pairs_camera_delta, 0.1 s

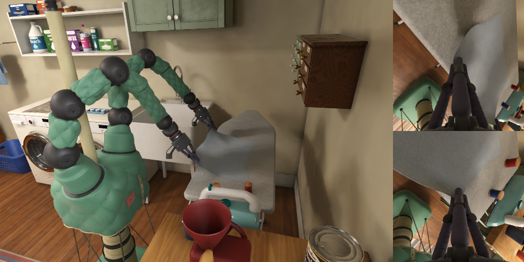R 2 144 1136, 63 76 15, 72 -50 -48, 6. L 110 -12 1455, 63 76 15, 72 -50 -49, 6. Camera 1544, -5 -91 -42

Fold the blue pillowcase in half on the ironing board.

R: position x=+8 y=-40 z=-16 rotation rx=+1.2 ry=-3.8 rz=+4.3 grip=-6 | L: position x=-1 y=-41 z=-10 rotation rx=+1.0 ry=-3.8 rz=+4.4 grip=-6
